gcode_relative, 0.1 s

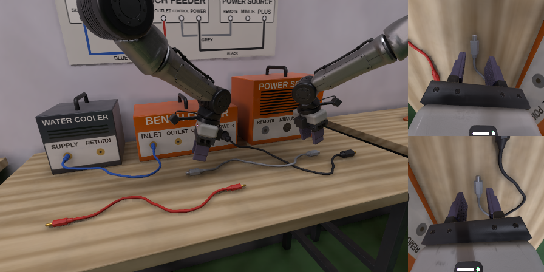R 132 -206 73, 3 -28 -96, -99 -12 0, 40. L 137 196 71, 5 28 -96, 99 -16 0, 40. Base. Camera -475 338 351, 91 -24 -34, -26 -96 -4

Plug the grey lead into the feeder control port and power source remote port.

T1 G91 G1 X-1.0 Y3.3 Z-10.0 A0.0 B0.0 C-2.3 S40.4
T2 G91 G1 X-0.7 Y0.8 Z-9.6 A0.0 B0.0 C2.3 S40.1
